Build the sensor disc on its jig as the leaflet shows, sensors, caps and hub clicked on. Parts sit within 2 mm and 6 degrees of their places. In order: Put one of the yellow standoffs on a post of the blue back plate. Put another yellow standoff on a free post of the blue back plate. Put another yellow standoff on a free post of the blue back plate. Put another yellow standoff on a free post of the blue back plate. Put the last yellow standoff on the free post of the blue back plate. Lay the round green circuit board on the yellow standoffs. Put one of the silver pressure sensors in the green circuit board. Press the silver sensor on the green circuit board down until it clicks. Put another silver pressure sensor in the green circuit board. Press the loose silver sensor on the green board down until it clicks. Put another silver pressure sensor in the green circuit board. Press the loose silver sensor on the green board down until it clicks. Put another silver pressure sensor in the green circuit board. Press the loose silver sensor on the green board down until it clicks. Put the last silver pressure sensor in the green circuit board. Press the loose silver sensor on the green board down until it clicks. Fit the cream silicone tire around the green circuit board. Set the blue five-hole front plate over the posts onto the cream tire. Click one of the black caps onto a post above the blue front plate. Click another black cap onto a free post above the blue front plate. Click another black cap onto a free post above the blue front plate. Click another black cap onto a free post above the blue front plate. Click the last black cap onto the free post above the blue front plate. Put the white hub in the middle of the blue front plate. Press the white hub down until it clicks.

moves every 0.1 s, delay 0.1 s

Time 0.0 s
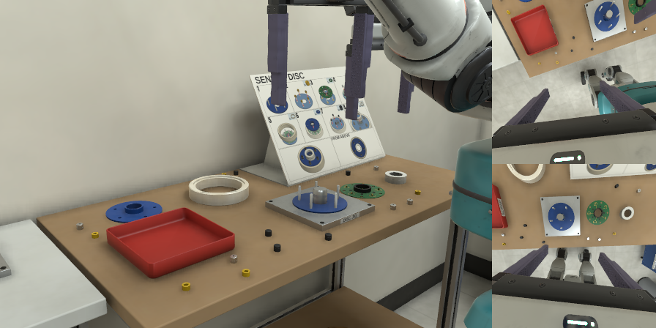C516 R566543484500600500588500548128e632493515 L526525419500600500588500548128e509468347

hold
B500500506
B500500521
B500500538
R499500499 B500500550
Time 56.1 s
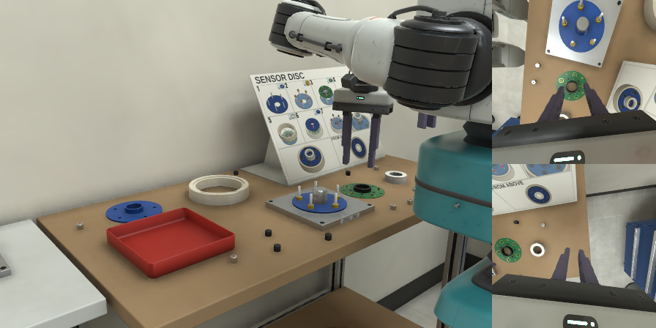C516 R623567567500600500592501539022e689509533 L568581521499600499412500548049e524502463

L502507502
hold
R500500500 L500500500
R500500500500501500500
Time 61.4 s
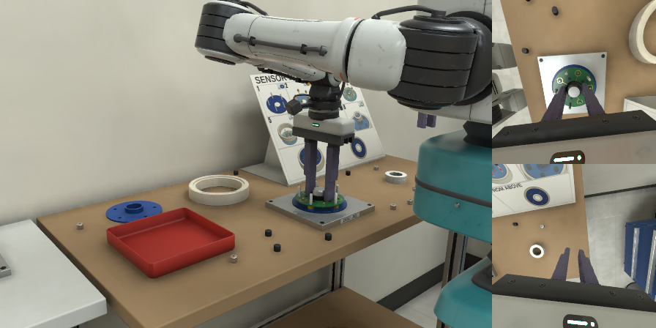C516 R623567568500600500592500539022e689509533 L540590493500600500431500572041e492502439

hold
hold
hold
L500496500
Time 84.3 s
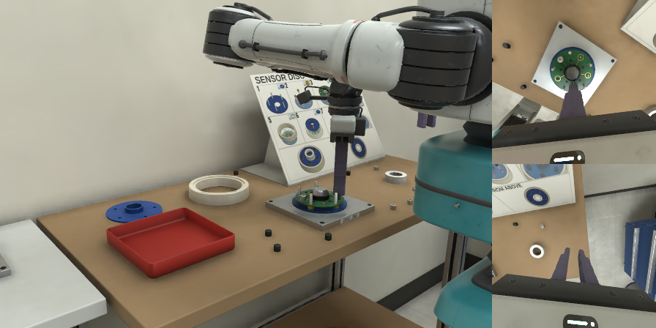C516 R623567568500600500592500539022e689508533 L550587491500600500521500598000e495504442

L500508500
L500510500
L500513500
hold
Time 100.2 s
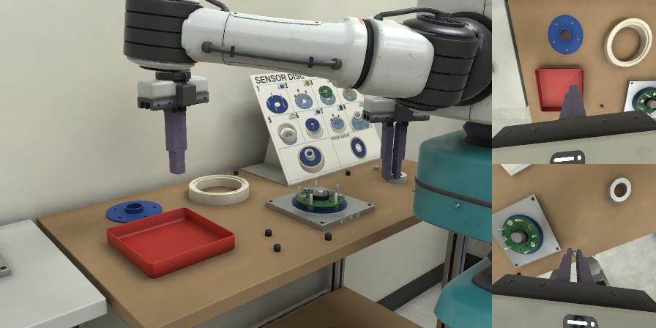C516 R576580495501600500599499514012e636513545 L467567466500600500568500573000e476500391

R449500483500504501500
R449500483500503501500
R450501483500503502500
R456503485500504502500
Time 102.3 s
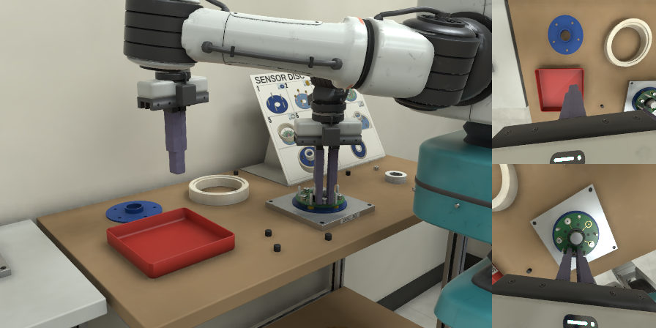C516 R541590483500600500600500505012e600518529 L467567466500600500568500573000e476500391

hold
R500500500500500500510
hold
hold
hold
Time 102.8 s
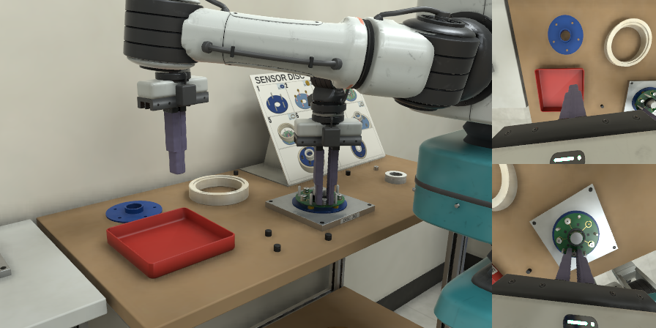C516 R541590483500600500600500505012e600518529 L467567466500600500568500573000e476500391

R500499500
R500494500
R500489500
R500491501
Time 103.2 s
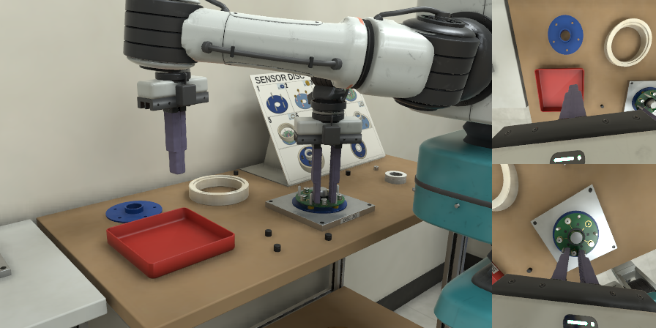C516 R541588483500600500600500505022e600518529 L467567466500600500568500573000e476500391

hold
R500499500
R500500500500500500478
hold
hold
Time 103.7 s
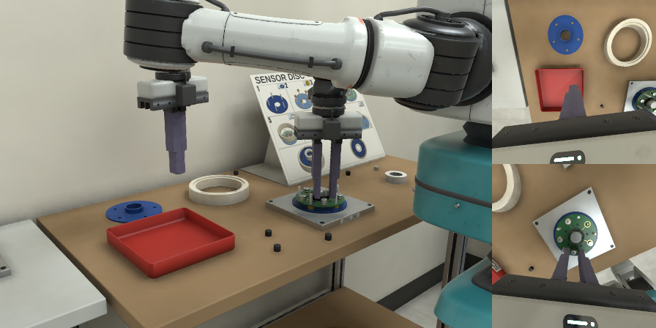C516 R541586484500600500600500505022e600516530 L467567466500600500569500573000e476500391

hold
hold
hold
hold
R500502500
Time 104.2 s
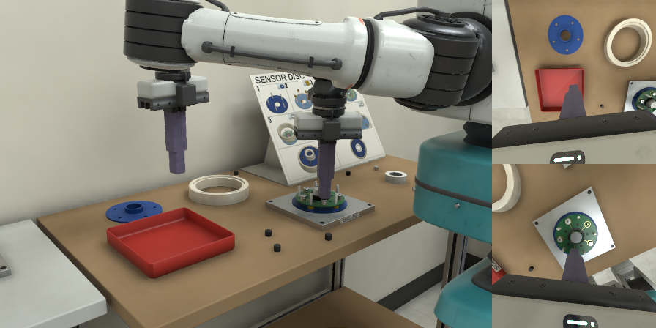C516 R541586484500600500600500505000e600517530 L467567466500600500569500573000e476500391

R500504499
R500504500
R500502500
hold
hold
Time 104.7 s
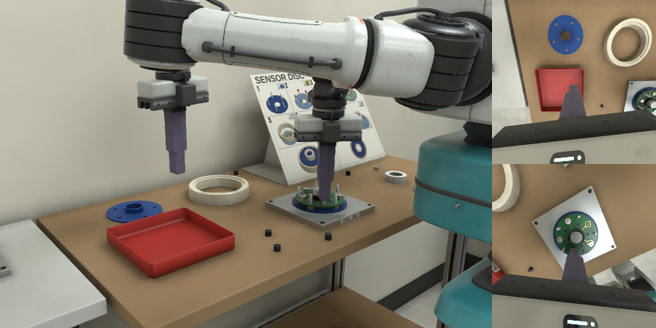C516 R541587483500600500600500505000e600517530 L467567466500600500569500573000e476500391

R500505500
R500508500
R500510500
R501513501
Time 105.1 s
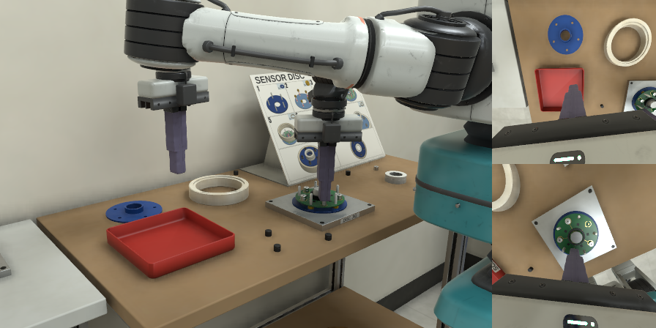C516 R541588483500600500600500505000e600517529 L467567466500600500569500573000e476500391

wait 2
R500512501
hold
R500511501
R500505501
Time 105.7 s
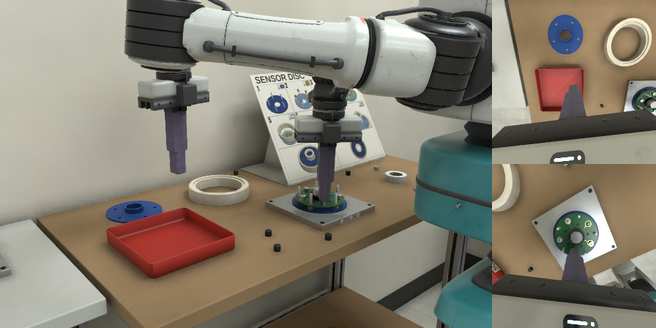C516 R541588483500600500600500505000e600517529 L468567466500600500569500573000e476500391

R501496501
R502483503
R505473508500502500527
R512477521500505500500
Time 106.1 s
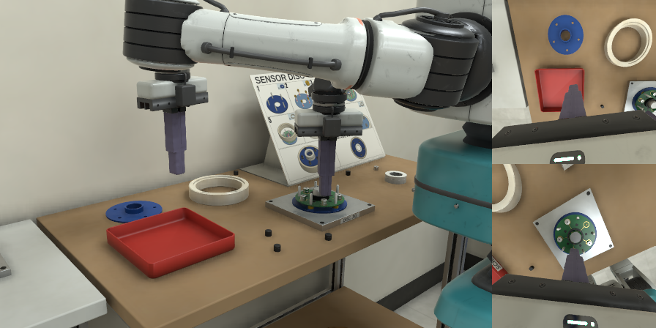C516 R541585484500600500600500505000e600516530 L467567466500600500568500573000e476500391

R520486534500507500500
R525494543500509500500
R528498546500510500500
R529500546500510500500
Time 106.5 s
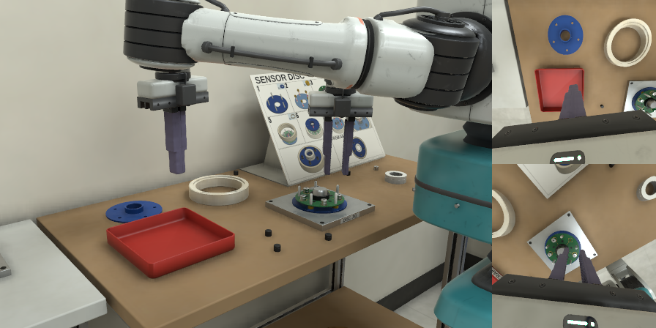C516 R549578497500600500600500495027e612512538 L467567466500600500569500573000e476500391

R528501547500510499500
R528501547500511499500
R528500547500511499500
R528500547500510500500
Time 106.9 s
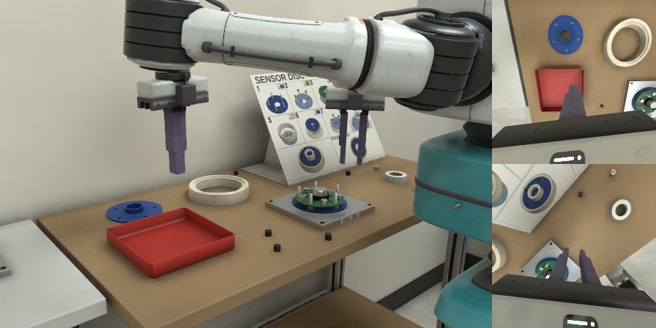C516 R563578520500600500597500477027e632512544 L467567466500600500569500573000e476500391

R528500548500510500500
R528500548501510499500
R528500547501510499500
R528500547501511500500
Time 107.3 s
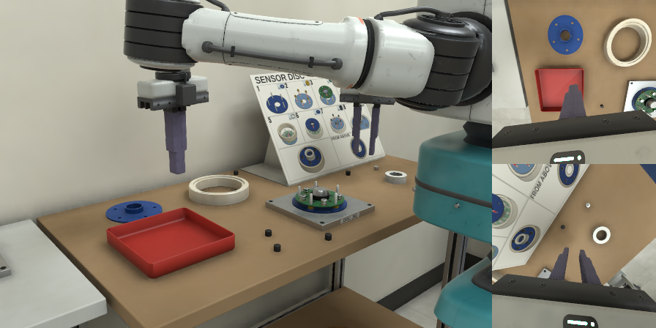C516 R576578541500600500593500462027e649512545 L467567466500600500569500573000e476500391

R528502546500511500500e527497497
R527507544500509500500
R523512539501508499500
R515515526501506499500
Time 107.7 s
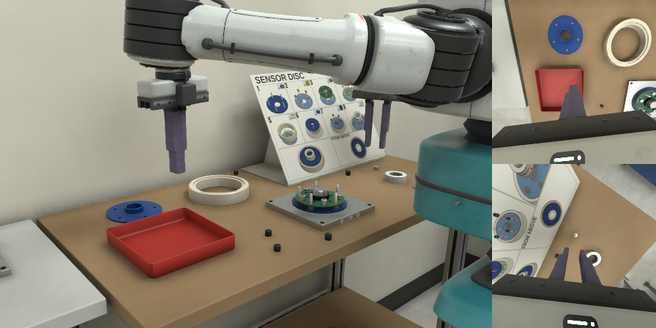C516 R588580560500600499586500449027e660512544 L467567466500600500569500573000e476500391

R507514513501503500500
R503509504
R501503501
hold
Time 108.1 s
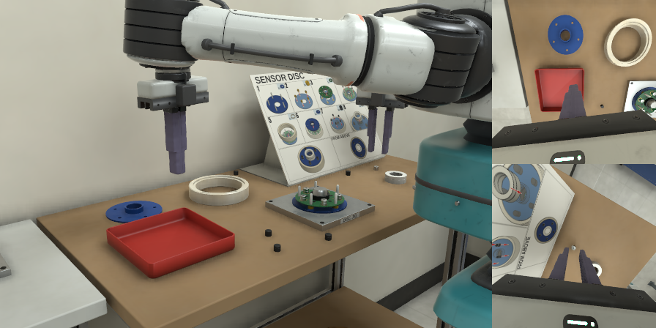C516 R591584566500600500584500445027e663514544 L467567466500600500569500573000e476500391

hold
R499509500
R499518500
R499523499
R500523500
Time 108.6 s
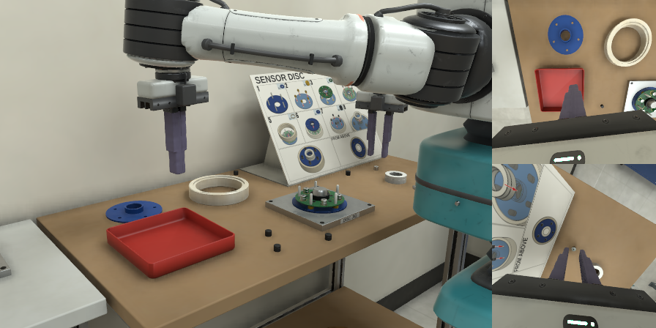C516 R591588566500600500584500445027e662515544 L467567466500600500568500573000e476500391

R500519500
R500512500
R499506500
hold
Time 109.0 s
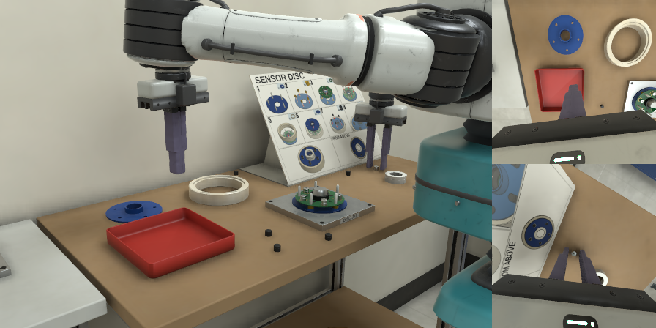C516 R591596566500600500584500445027e662518543 L467567466500600500569500573000e476500391

hold
hold
R500500500500500500473
hold
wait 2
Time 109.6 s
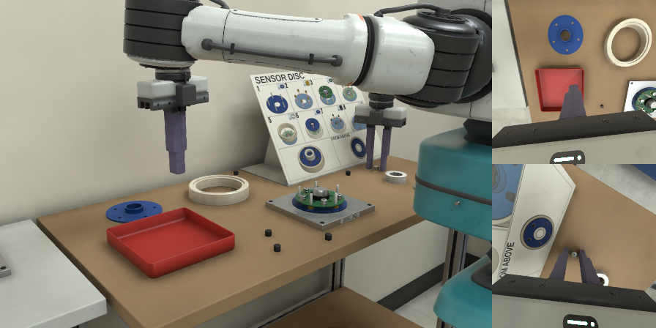C516 R590597566500600500584500445017e662518543 L467567466500600500569500573000e476500391

hold
hold
R500496500
R500489500
R500479499
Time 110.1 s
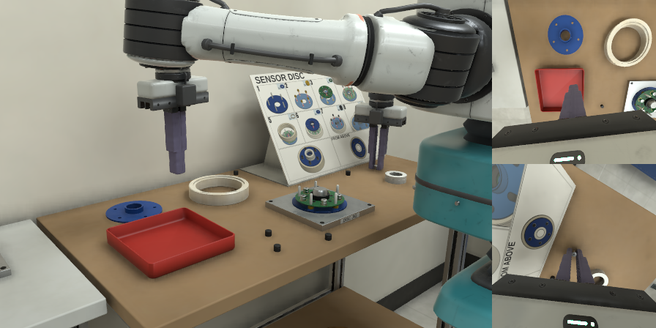C516 R590595566500600500584500445012e662518543 L467567466500600500569500573000e476500391

R498469496
R492467488
R484473477
R477483467e481491504
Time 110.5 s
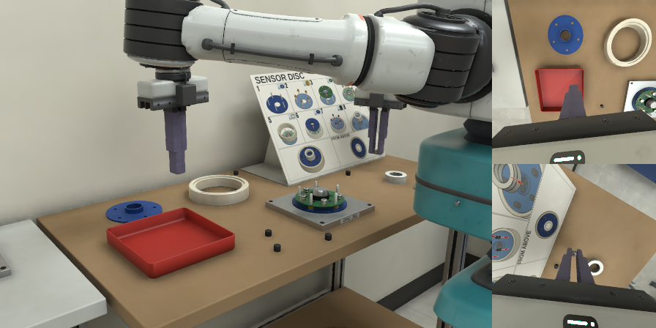C516 R588583562500600501584501445012e662514544 L467567466500600500568500573000e476500391

R472492460 Le500501500
R470498457
R469500456
R469502456
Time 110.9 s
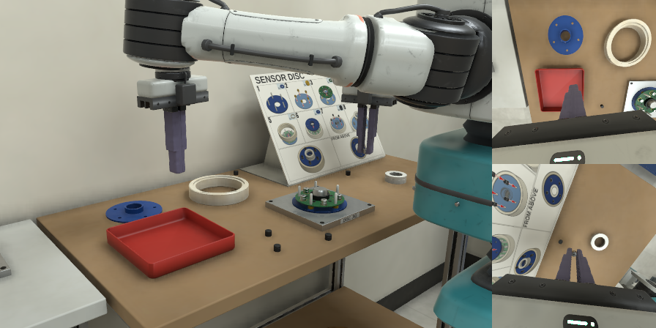C516 R576580544500600501584500445012e652511545 L467567466500600500568500573000e476500391

R469500456
R470500456
R469500457
R469500457
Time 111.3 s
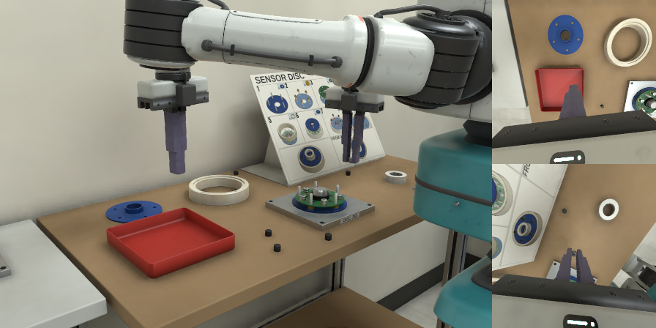C516 R562580525500600501584500445012e637512545 L467567466500600500568500573000e476500391

R469500457
R472501460
R476504466
R483505476
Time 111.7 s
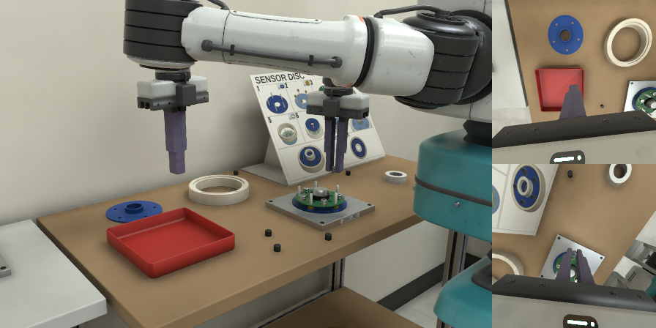C516 R549580507500600500584500445012e619513540 L467567466500600500568500573000e476500391

R491504487
R497503495
hold
R500500500
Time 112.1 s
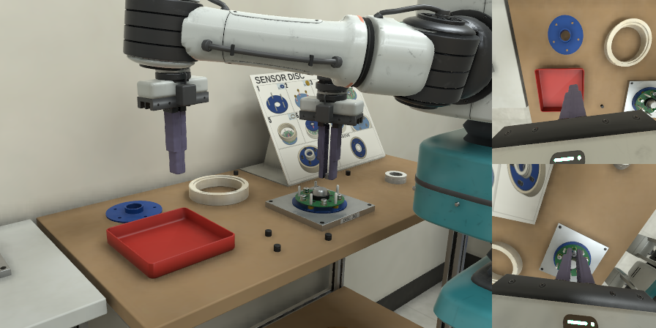C516 R546582502500600500584500445012e612514537 L467567466500600500569500573000e476500391

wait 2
R500502500
R500505499
R500512499
R500516500
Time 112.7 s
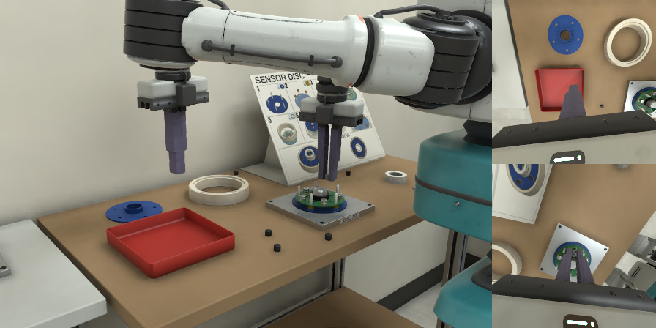C516 R546583502500600500584500445012e612515537 L467567466500600500569500573000e476500391

R500514500
R500509500
R500505500
R500504500
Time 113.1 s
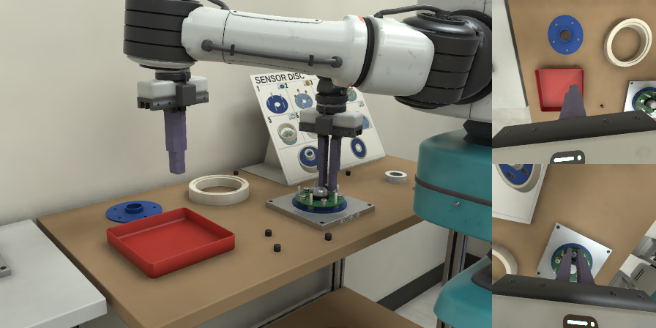C516 R546588502500600500584500445012e612518537 L467567466500600500568500573000e476500391

hold
R500501500
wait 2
R500500500500500500510
R500500500500500500509
hold
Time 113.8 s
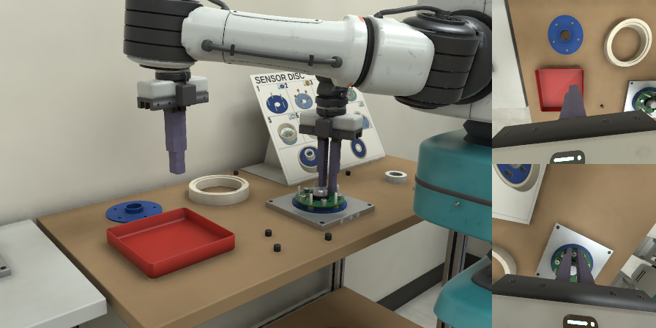C516 R546590502500600500584500445012e612518537 L467567466500600500568500573000e476500391

hold
hold
hold
R500497500
R500491500
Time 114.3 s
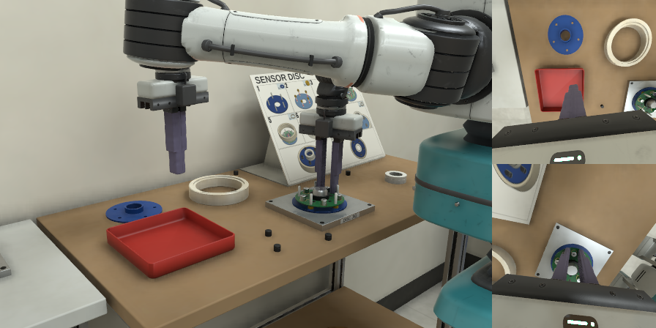C516 R546590502500600500584500445021e612518537 L467567466500600500568500573000e476500391

R500489500
R500493501
hold
hold
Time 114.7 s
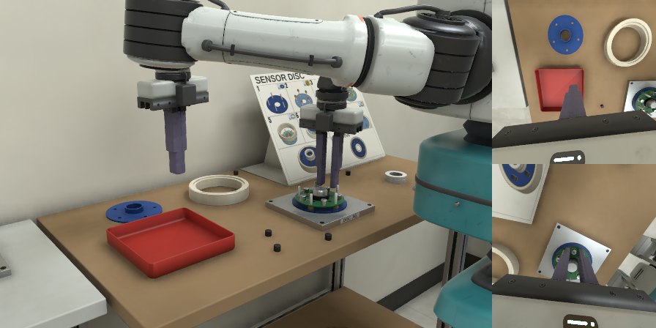C516 R546586502500600500584500445021e612517537 L467567466500600500569500573000e476500391

R500500500500500500479
hold
hold
hold
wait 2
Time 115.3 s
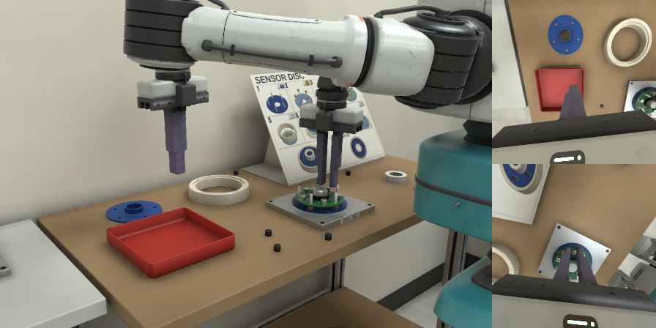C516 R546586502500600500584500445006e612516537 L467567466500600500569500573000e476500391

hold
R500503500
R500505500
R500504500
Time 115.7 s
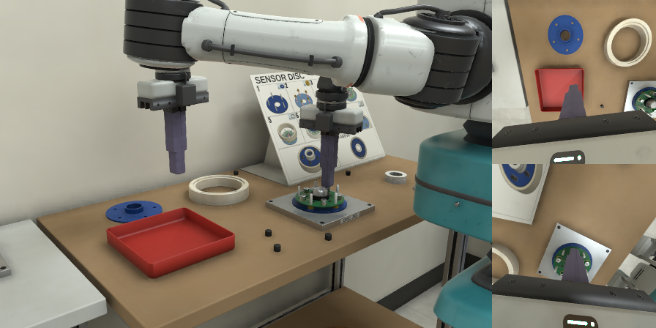C516 R546587502500600500584500445000e612517537 L467567466500600500569500573000e476500391

hold
hold
R500505500
R500508500
R500510500
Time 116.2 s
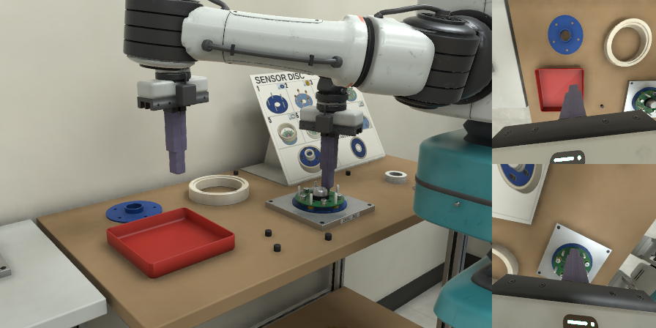C516 R546587502500600500584500445000e612517537 L467567466500600500569500573000e476500391

R500512500
R500512500
hold
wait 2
R500505500 L500503506500499500500
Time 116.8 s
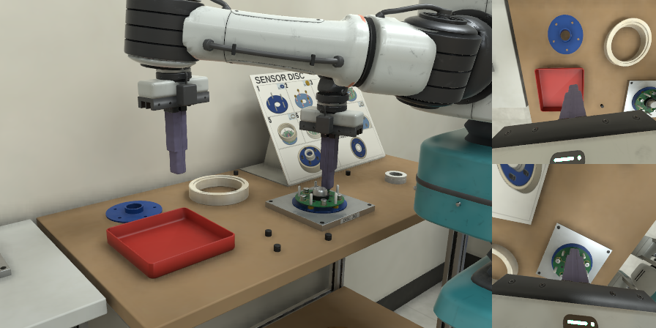C516 R546588502499600501584501445000e612517537 L468567465500600500569500573000e476500391

R500497500 L502506512500497500527
R501485501 L506510521500493500500
R504473504 L509513529500490500500
R513475515 L512516535500488501500
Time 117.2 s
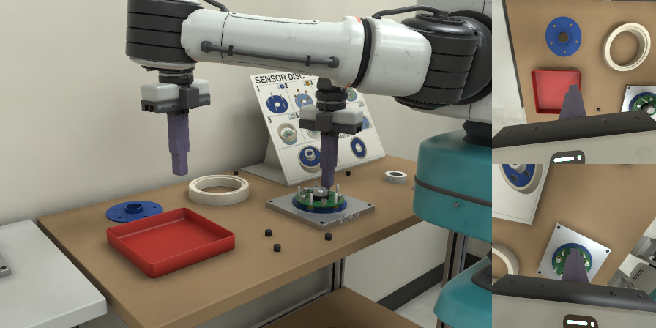C516 R546585502500600500584500445000e612516537 L469570471500600500564500576001e476501396

R521484526 L513518539500487501500
R529492534 L513519540501487500500
R533496538 L512518539501487500500
R533495539 L511514537501487500500
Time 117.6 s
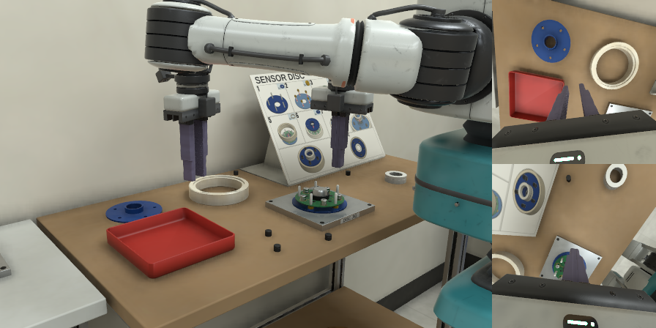C516 R554577512499600500584501445000e624512542 L474577487500600499549501587027e479503412

R533493538 L511511533501489500500
R533490538 L507510522501493501500
R533489538500500499500 L503509511501496501500e505501512
R533489538 L501506504
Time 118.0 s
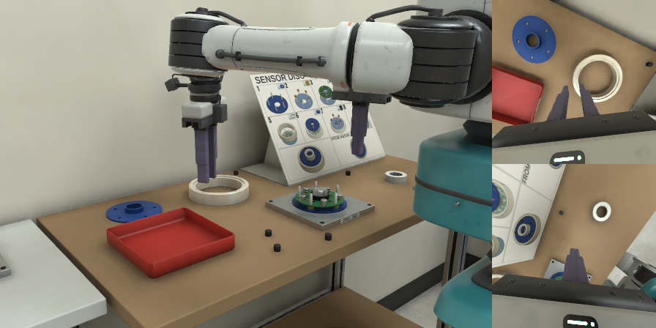C516 R569574529499600500584501445000e643511545 L479583500500600500535500594027e484507426

R533489538
R531489537
R528491533
R520493524
